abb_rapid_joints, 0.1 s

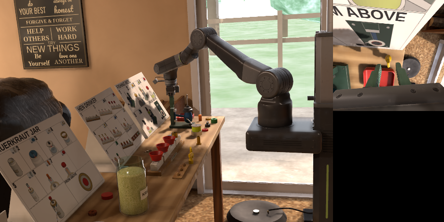R joints 28 71 37 0 71 -42, 663 -398 873, 0 0 -100, 24 -97 0, 33. Torso joints 492. Base. Camera -114 1857 1409, 33 -92 -23, -94 -32 -7
MoveAbsJ [28.2,71.2,37.2,-0.1,71.4,-41.9], vmax, fine, tool0;
g_MoveTo 33.1;
Set_torso [492.4];
Set_base [0.0,0.0,0.0];

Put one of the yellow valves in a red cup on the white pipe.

MoveAbsJ [28.1,72.7,37.4,-0.1,69.7,-42.5], vmax, fine, tool0;
Set_base [0.0,-0.3,0.0];
